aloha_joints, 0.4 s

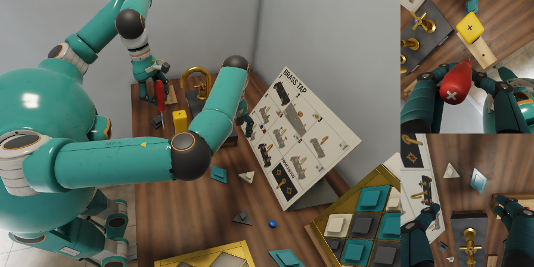R joints 109 44 -68 80 94 -98 -121, 557 -78 152, 0 0 -100, -100 -1 0, 104, tips 0 -61 146, 12 60 147, -12 60 147. L joints 136 54 -74 123 -66 87 -32, 345 34 254, 16 -2 -99, -66 -75 -9, 4, tips 0 9 142, 12 -21 148, -12 -3 142. Torso joints 424. Base. Camera 342 -656 692, 15 74 -65, 98 -21 -2
[2.377, 0.948, -1.299, 2.147, -1.155, 1.527, -0.564, 0.03, 0.000, 0.009, 0.142, 0.012, -0.021, 0.148, -0.012, -0.003, 0.142, 1.908, 0.769, -1.179, 1.388, 1.634, -1.705, -2.108, 0.82, 0.000, -0.061, 0.146, 0.012, 0.060, 0.147, -0.012, 0.060, 0.147, 0.424, 0.000, 0.000, 0.000]

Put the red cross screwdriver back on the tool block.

[2.377, 0.805, -1.316, 2.196, -1.220, 1.457, -0.482, 0.00, 0.000, -0.008, 0.134, 0.012, 0.013, 0.131, -0.012, -0.004, 0.142, 1.895, 0.763, -1.184, 1.382, 1.631, -1.697, -2.112, 0.82, 0.000, -0.061, 0.146, 0.012, 0.060, 0.146, -0.012, 0.060, 0.146, 0.427, 0.000, 0.000, 0.001]
